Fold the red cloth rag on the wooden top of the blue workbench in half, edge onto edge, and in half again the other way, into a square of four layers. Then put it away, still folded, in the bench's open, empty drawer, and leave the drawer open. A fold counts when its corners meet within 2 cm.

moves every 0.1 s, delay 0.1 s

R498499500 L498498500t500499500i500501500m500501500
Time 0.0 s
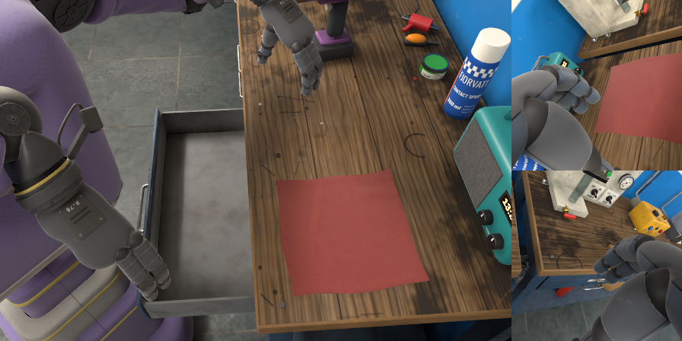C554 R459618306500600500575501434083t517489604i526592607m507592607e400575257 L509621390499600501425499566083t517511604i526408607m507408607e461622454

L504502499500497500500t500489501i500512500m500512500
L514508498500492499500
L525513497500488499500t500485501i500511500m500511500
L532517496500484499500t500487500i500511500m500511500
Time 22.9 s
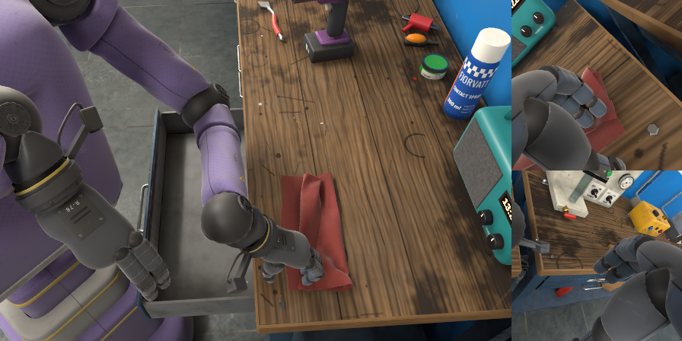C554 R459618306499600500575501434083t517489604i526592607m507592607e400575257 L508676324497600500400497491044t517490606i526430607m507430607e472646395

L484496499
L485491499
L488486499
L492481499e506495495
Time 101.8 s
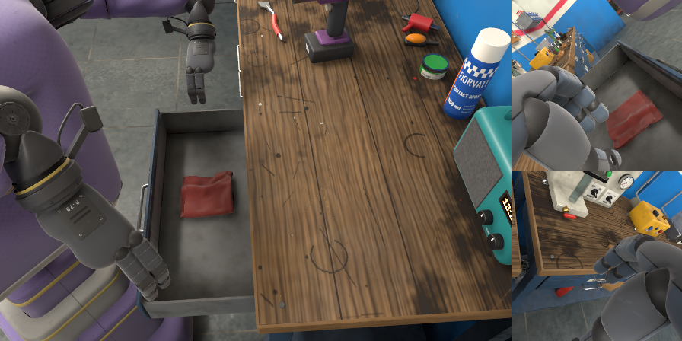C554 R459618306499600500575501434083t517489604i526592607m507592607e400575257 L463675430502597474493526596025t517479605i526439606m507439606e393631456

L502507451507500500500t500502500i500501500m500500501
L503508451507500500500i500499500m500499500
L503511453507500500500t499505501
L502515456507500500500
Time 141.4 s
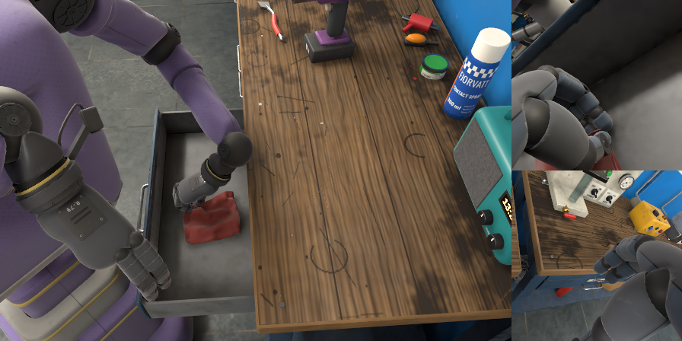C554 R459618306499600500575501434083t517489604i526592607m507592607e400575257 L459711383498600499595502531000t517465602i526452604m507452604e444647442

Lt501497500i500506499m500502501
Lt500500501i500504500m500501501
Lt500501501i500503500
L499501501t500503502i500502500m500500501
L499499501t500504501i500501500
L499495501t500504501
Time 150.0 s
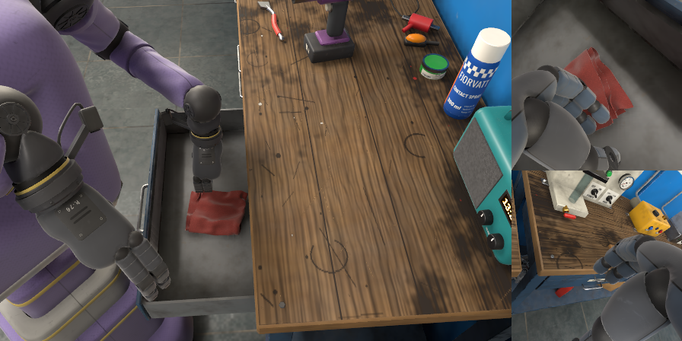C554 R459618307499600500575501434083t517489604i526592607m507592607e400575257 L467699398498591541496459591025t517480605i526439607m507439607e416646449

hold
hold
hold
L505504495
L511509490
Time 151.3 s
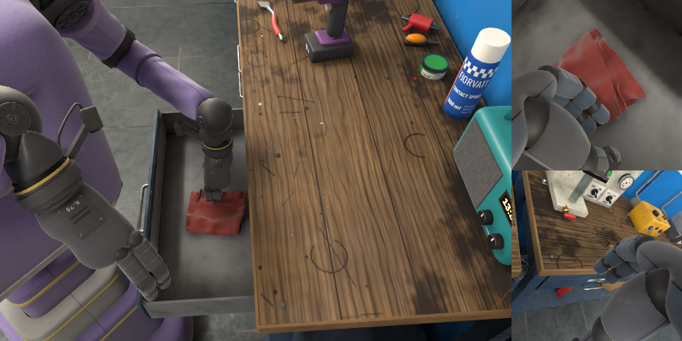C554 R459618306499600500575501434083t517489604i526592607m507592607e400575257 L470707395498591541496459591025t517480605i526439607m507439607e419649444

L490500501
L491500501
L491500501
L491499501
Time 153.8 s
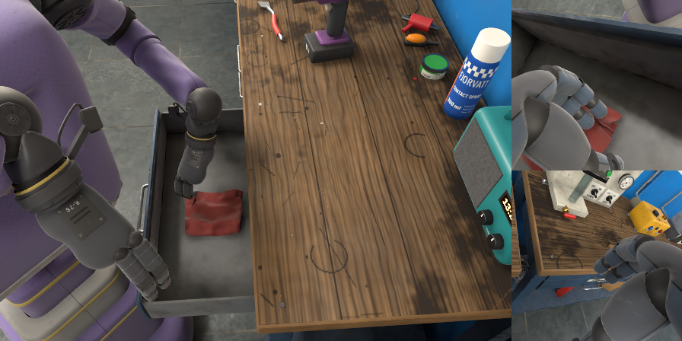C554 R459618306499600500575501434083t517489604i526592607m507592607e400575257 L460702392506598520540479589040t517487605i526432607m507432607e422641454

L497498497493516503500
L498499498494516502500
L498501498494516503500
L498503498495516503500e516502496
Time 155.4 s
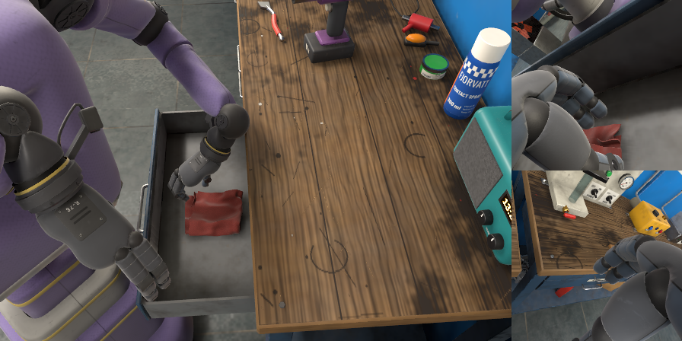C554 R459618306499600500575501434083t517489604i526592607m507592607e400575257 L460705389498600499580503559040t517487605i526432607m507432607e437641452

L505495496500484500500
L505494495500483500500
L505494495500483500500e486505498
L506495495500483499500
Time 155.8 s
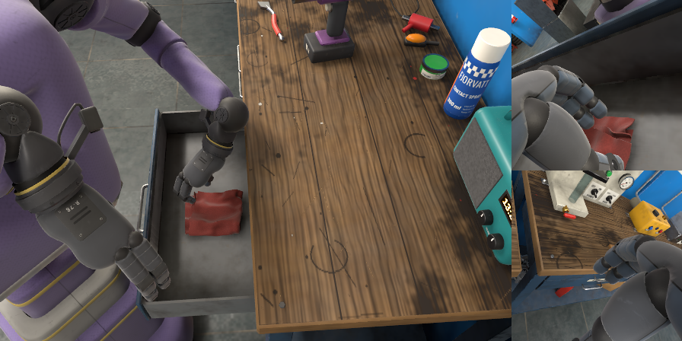C554 R459618306499600500575501434083t517489604i526592607m507592607e400575257 L463703387498600498564502577040t517487605i526432607m507432607e432642452

L506496495500483500500
L507496495499483500500
L508497494499483500500
L509498493500482500500
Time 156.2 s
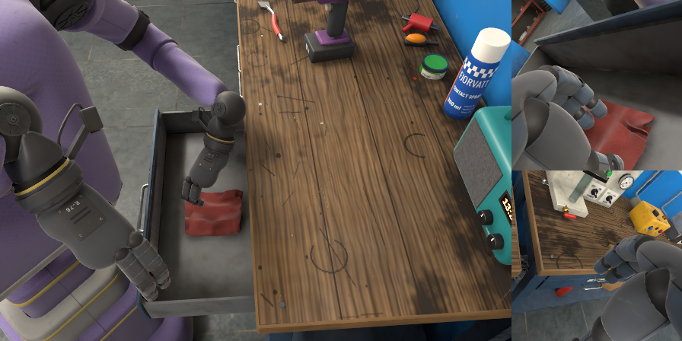C554 R459618306499600500575501434083t517489604i526592607m507592607e400575257 L466702385498600498542503591040t517487605i526432607m507432607e426644451

L510499492500482500500
L510501492500483499500
L510502492500483499500
L510502492500483500500
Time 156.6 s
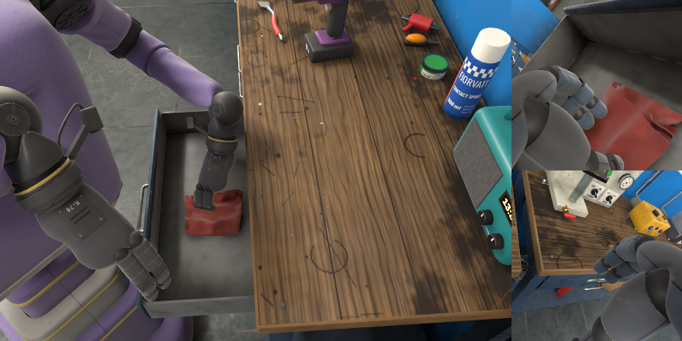C554 R459618306499600500575501434083t517489604i526592607m507592607e400575257 L471703382500600498516502599040t517487605i526432607m507432607e422647447

L510502492500484500500e491511487
L507503494500487500500
L504503496500490500500
L502507498
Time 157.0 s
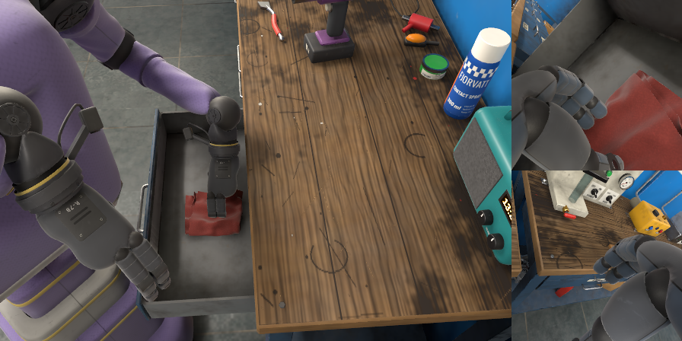C554 R459618306499600500575501434083t517489604i526592607m507592607e400575257 L475705379500600498496502600040t517487605i526432607m507432607e419651443

L502511498
L501513498500500499500
L500512499
L499507500
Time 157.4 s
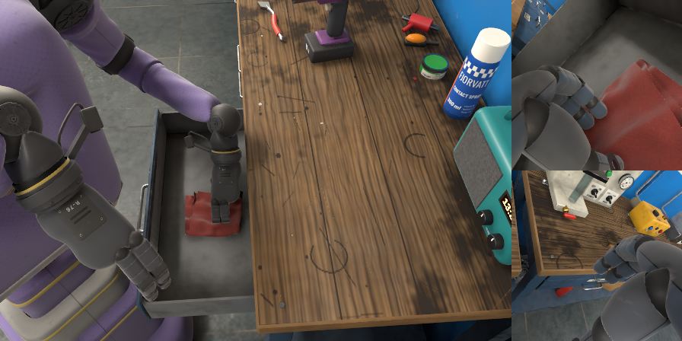C554 R459618306499600500575501434083t517489604i526592607m507592607e400575257 L476711379500600498495502600040t517487605i526432607m507432607e419652441

hold
hold
hold
L490501500
L481501499
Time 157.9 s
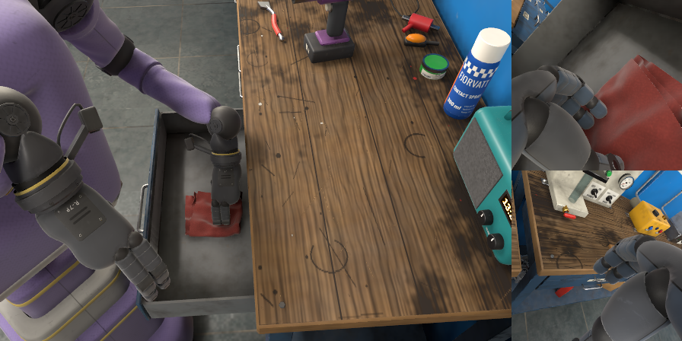C554 R459618306499600500575501434083t517489604i526592607m507592607e400575257 L476711379501600498495502600040t517488605i526432607m507432607e418652441

L477501499
L477501499t501500501
L479502500
L481502500t502500501
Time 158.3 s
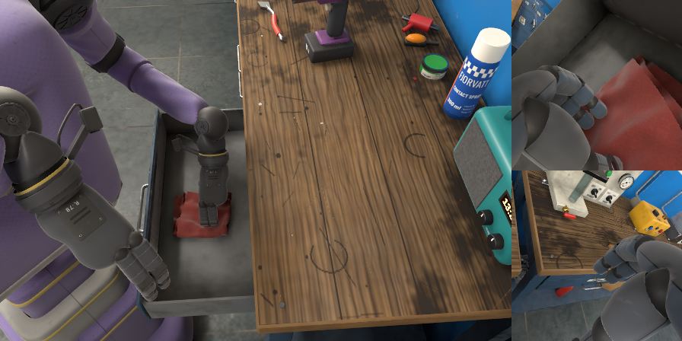C554 R459618306499600500575501434083t517489604i526592607m507592607e400575257 L467710378501600498495502600040t515488606i526432607m507432607e411650442

L484502500e487499498
L487502500t504500500
hold
Lt504500500
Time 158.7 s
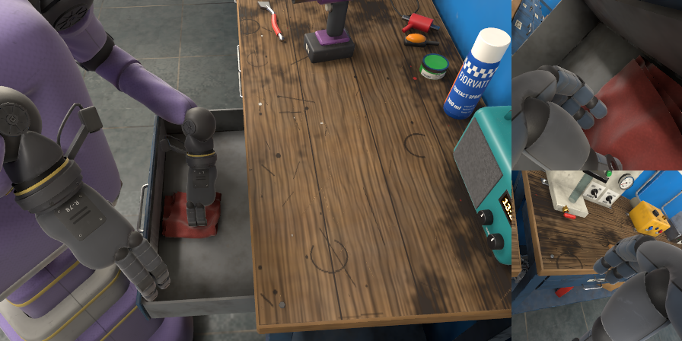C554 R459618306499600500575501434083t517489604i526592607m507592607e400575257 L462710378501600498495502600040t515488606i526432607m507432607e407650442

Lt504500500
hold
L497500501t504499500
L497493501
L498485501
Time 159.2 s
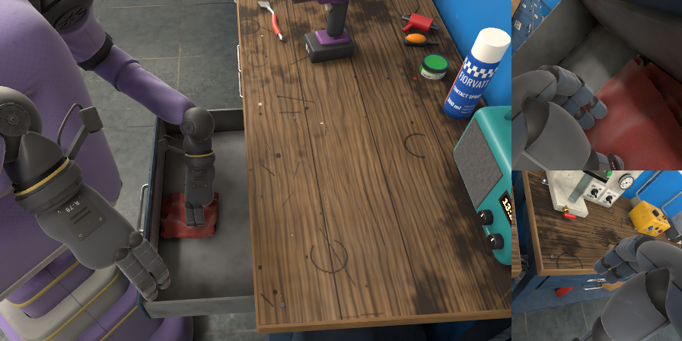C554 R459618306499600500575501434083t517489604i526592607m507592607e400575257 L462710378501600498495502600040t518488606i526432607m507432607e407650442

L499479501t499500500
L500479503
L505484507504499499500t498500500
L511490511508499497500
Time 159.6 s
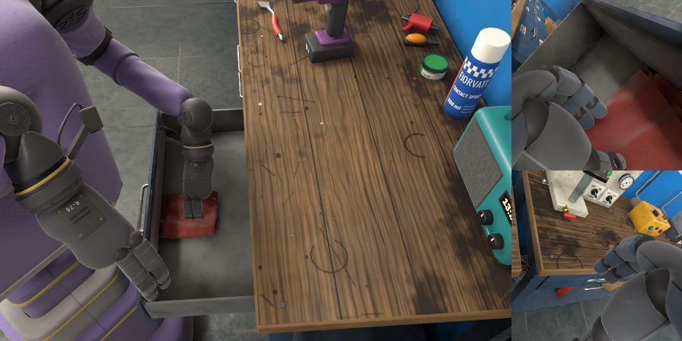C554 R459618306499600500575501434083t517489604i526592607m507592607e400575257 L462702379501600499495502600040t518487606i526432607m507432607e408648445

L517495517512499495500e511500502
L521497522515499494500e514501502
L522498524515499494500e516500502
L520498522514499495500
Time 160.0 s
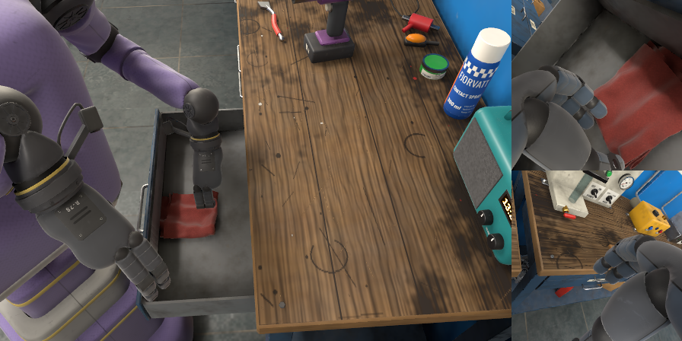C554 R459618306499600500575501434083t517489604i526592607m507592607e400575257 L471701387508598517493483598040t517487606i526432607m507432607e413647447

L516498518512499496500
L511499512509499497500
L505499506
hold
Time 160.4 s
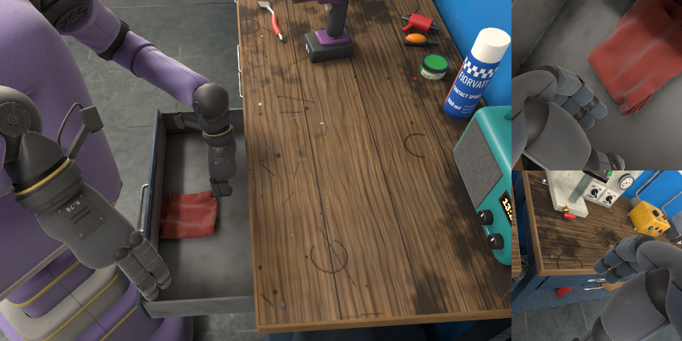C554 R459618306499600500575501434083t517489604i526592607m507592607e400575257 L478701394512594532491469594040t517487606i526432607m507432607e417647447

L499498501
hold
L499500500
L499507500
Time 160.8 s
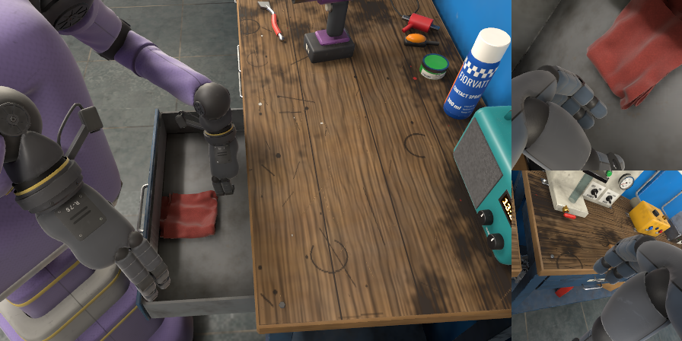C554 R459618306499600500575501434083t517489604i526592607m507592607e400575257 L478700395512594533491469594040t517487606i526432607m507432607e418647448

L499513500
L499515501
L498514501
L495508500
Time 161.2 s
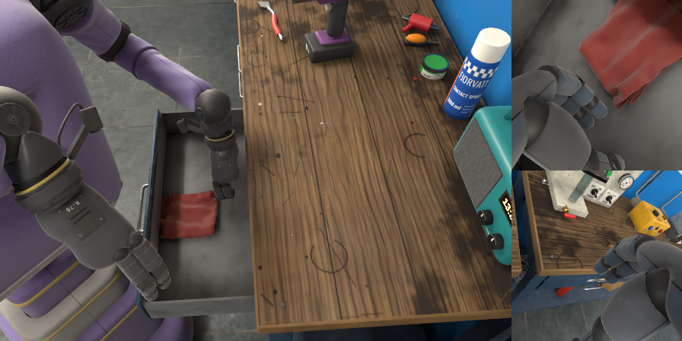C554 R459618306499600500575501434083t517489604i526592607m507592607e400575257 L478705395512594533491468594040t517487606i526432607m507432607e417648447

L493503499
L492500499
L491499500
L491498500
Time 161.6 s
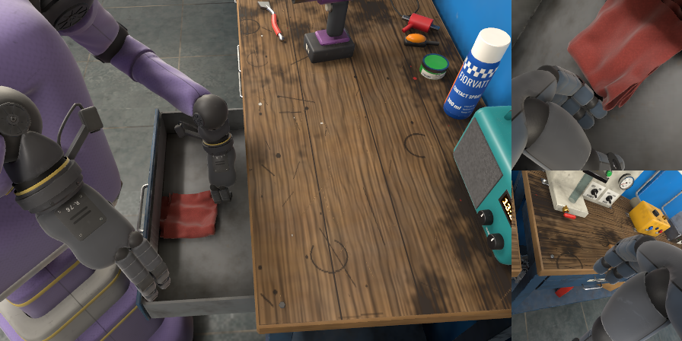C554 R459618306499600500575501434083t517489604i526592607m507592607e400575257 L475708395512594532491469594040t517487606i526432607m507432607e414647447

L491499499
hold
hold
hold
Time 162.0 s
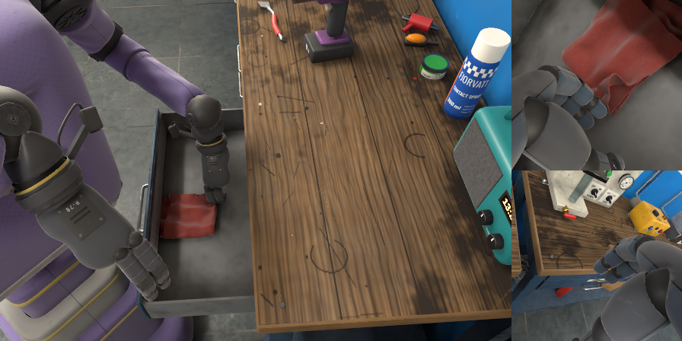C554 R459618306499600500575501434083t517489604i526592607m507592607e400575257 L473708395512594532490469594040t517487606i526432607m507432607e413647447

L503497501
L507494501
L505489501e505501499
L501483500
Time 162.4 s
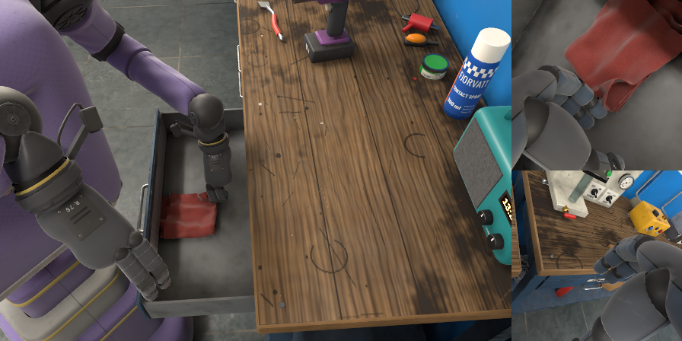C554 R459618306499600500575501434083t517489604i526592607m507592607e400575257 L475707395512594533491468594040t517487606i526432607m507432607e415647447

L498480500
L498482500
L498489500
hold
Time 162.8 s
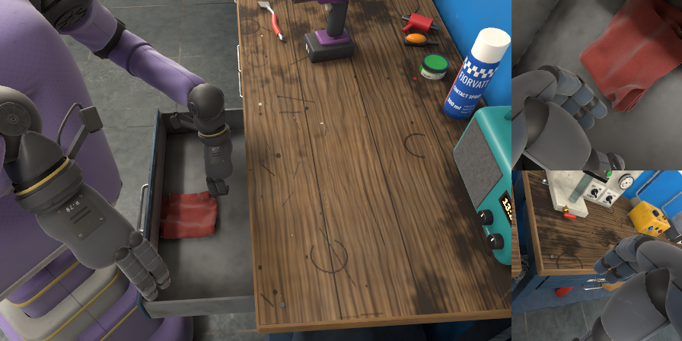C554 R459618306499600500575501434083t517489604i526592607m507592607e400575257 L475700395512594532491469595040t517487606i526432607m507432607e415646448

hold
hold
L496499497498502502500
L493500493495504504500
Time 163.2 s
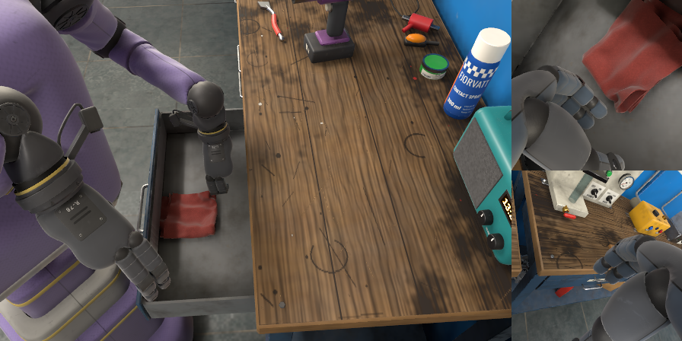C554 R459618306499600500575501434083t517489604i526592607m507592607e400575257 L474700394511594531492470595040t517487606i526432607m507432607e415646448

L490500490492506506500
L488501488490508508500
L485502486489508508500
L484503485488509506500
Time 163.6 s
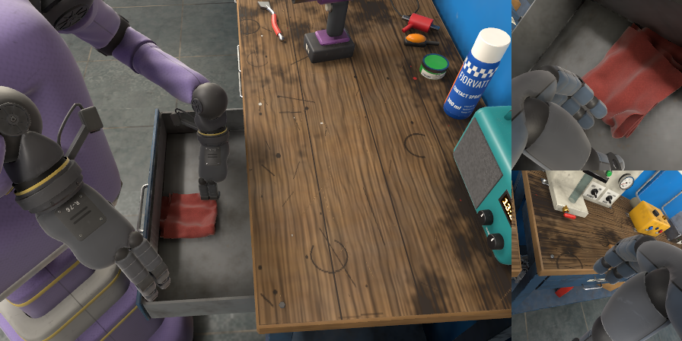C554 R459618306499600500575501434083t517489604i526592607m507592607e400575257 L470701390505598519503481598040t517487606i526432607m507432607e417645449

L482505484488509504500e496503497
L481506484489509503500e494504495
L484506487491507502500e496503496
L490507491493505500500
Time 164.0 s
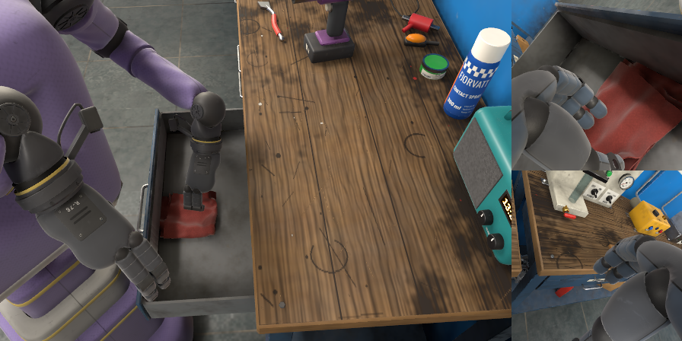C554 R459618306499600500575501434083t517489604i526592607m507592607e400575257 L462704382500600501517499598040t517487606i526432607m507432607e415646448

L494510495
L496512497499501500500
L497512498
L499511499
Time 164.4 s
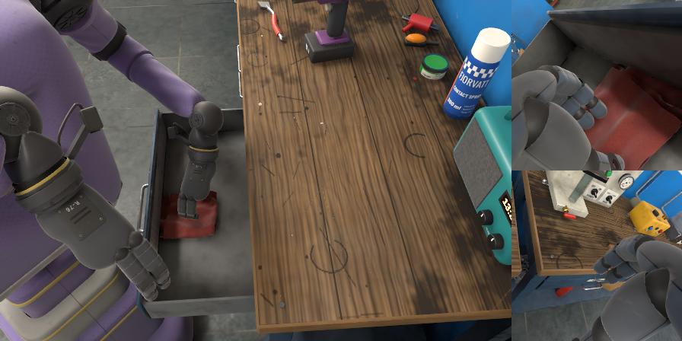C554 R459618306499600500575501434083t517489604i526592607m507592607e400575257 L460709380499600498520502598040t517487606i526432607m507432607e415647447

L500506500
L499503501t499500500
hold
Lt498500500
hold
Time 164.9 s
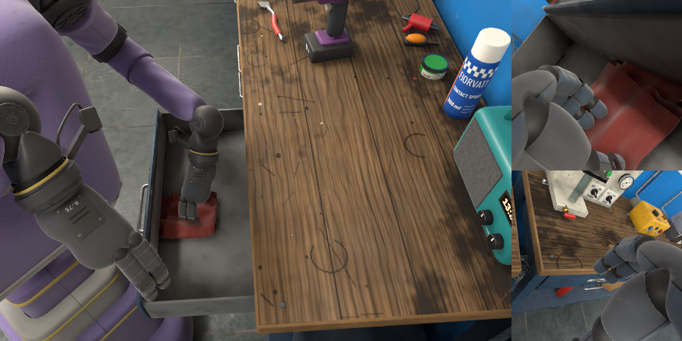C554 R459618306499600500575501434083t517489604i526592607m507592607e400575257 L461710380500600498520502598040t518487605i526432607m507432607e415648446

L497503502499498500500
L496502504499496500500t498500500
L495502505499495501500
L495503505500494501500
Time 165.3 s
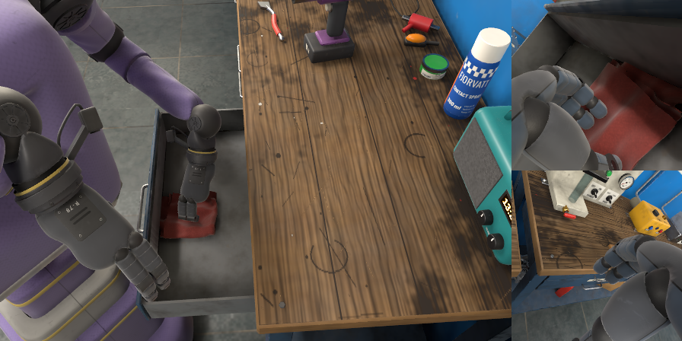C554 R459618306499600500575501434083t517489604i526592607m507592607e400575257 L460710381500600498515502599038t515486605i526432607m507432607e412647446

L494503505500494500500t501502501
L494502504499495500500t502503501
Lt503504501
L497503502500499501500t504503501
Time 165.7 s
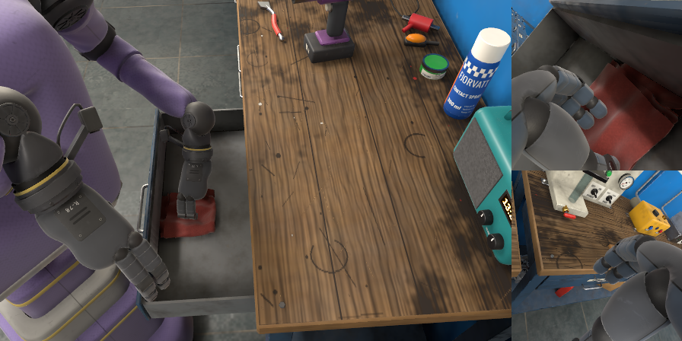C554 R459618306499600500575501434083t517489604i526592607m507592607e400575257 L459710382501600497509502600039t513486605i526432607m507432607e408647447

L498503502t505503501
Lt505503501
Lt505503501
Lt505503501
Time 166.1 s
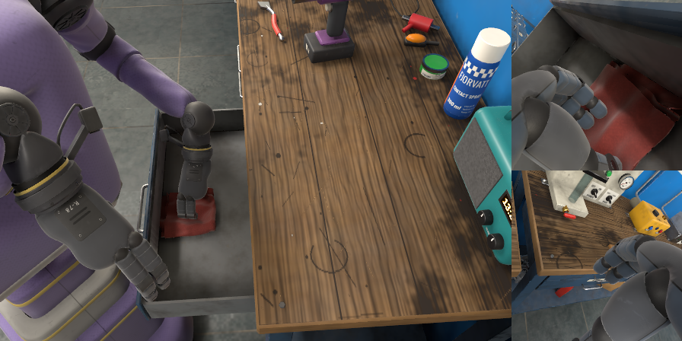C554 R459618306499600500575501434083t517489604i526592607m507592607e400575257 L459710382500600498508502600040t515487606i526432607m507432607e409647447

Lt505503500
L496503502499499500500
L494503503499498500500
L493503503500497501500
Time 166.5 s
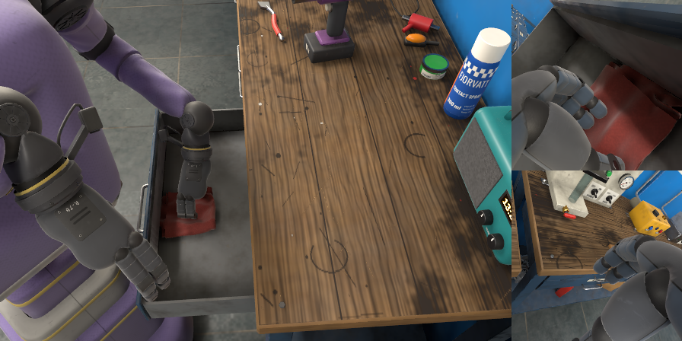C554 R459618306499600500575501434083t517489604i526592607m507592607e400575257 L458710382501600498507502600041t517489606i526432607m507432607e407646447

L494502502500497501500
L495502502
Lt503500500
hold
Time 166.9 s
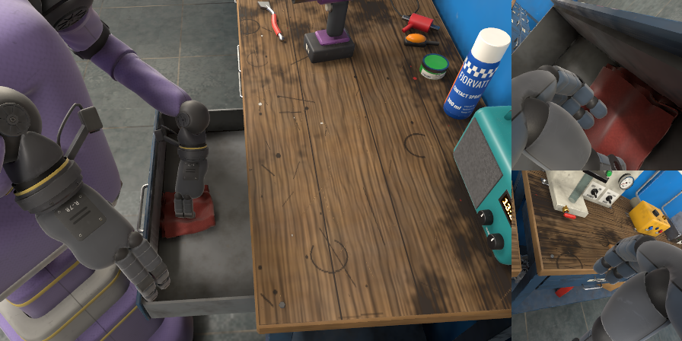C554 R459618306499600500575501434083t517489604i526592607m507592607e400575257 L457710383500600498505502600042t518489605i526432607m507432607e406646447

Lt502499500
hold
L498496501
L498490501t502498500
L498485501t500498500
L498483501t498499500e497497502
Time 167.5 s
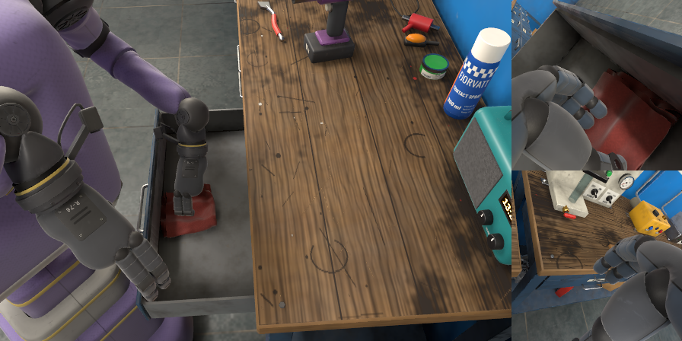C554 R459618306499600500575501434083t517489604i526592607m507592607e400575257 L457707383500600498505502600040t519488606i526432607m507432607e405645448

L499482501
L500480503
L501474507500501500500t499500500
L502467511
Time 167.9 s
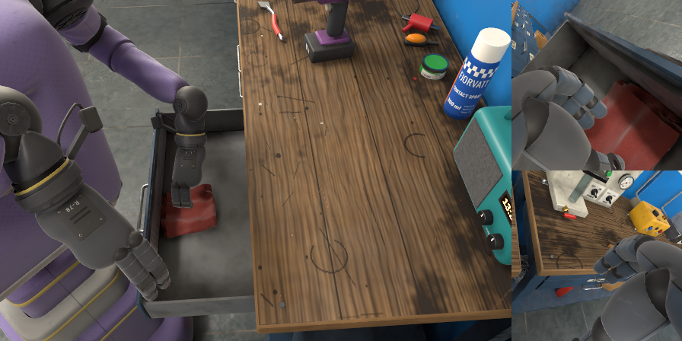C554 R459618306499600500575501434083t517489604i526592607m507592607e400575257 L457698385500600498505502600040t517488606i526432607m507432607e405642451

L504462516500502500500
L505460520500502500500e504482517
L505461525500502500500e501481516
L505464529500502500500
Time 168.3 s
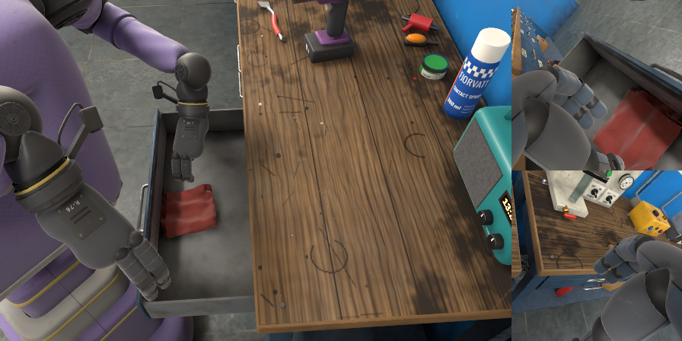C554 R459618306499600500575501434083t517489604i526592607m507592607e400575257 L460681393500600498508502600040t517488606i526432607m507432607e406634458

L504471526500502500500
L503478519e498492505
L502487510500501500500e498501499
L500495503
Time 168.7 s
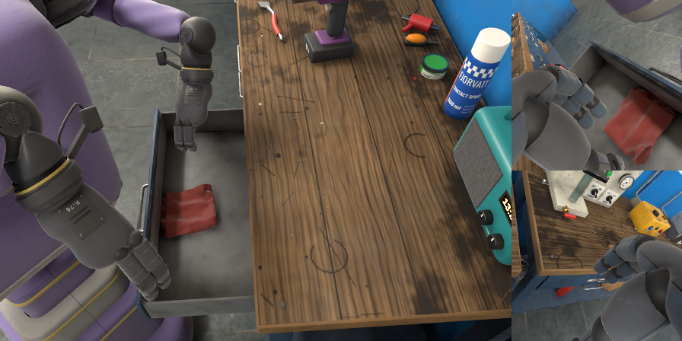C554 R459618306499600500575501434083t517489604i526592607m507592607e400575257 L462672401500600498510502599040t517488606i526432607m507432607e405630461

hold
hold
hold
hold
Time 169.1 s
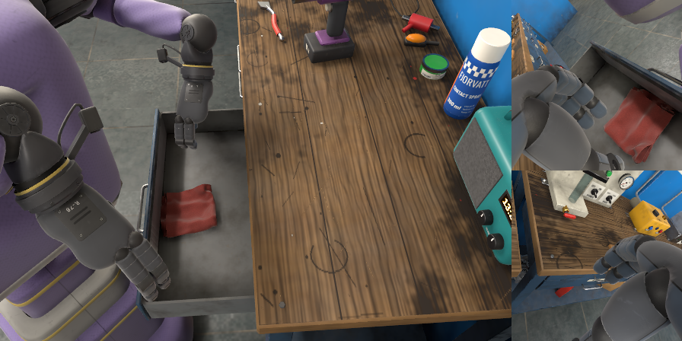C554 R459618306499600500575501434083t517489604i526592607m507592607e400575257 L462672401500600498510502599040t517488606i526432607m507432607e405630461

hold
hold
hold
hold
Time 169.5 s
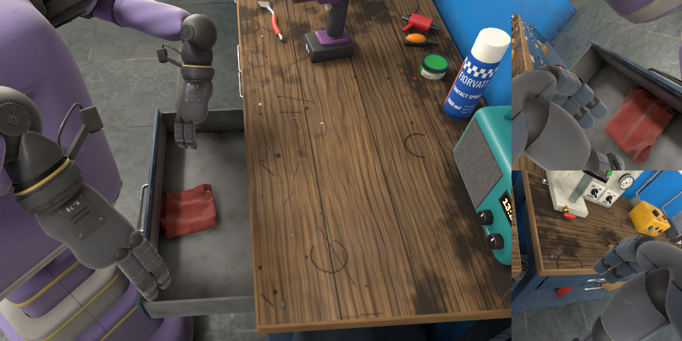C554 R459618306499600500575501434083t517489604i526592607m507592607e400575257 L462672401500600498510502599040t517488606i526432607m507432607e405630461

hold
hold
hold
hold
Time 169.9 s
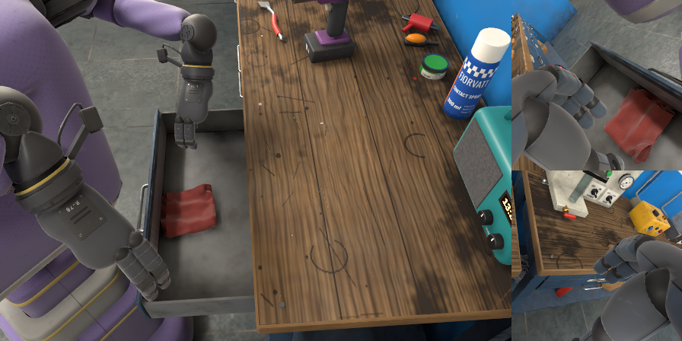C554 R459618306499600500575501434083t517489604i526592607m507592607e400575257 L462672401500600498510502599040t517488606i526432607m507432607e405630461

done
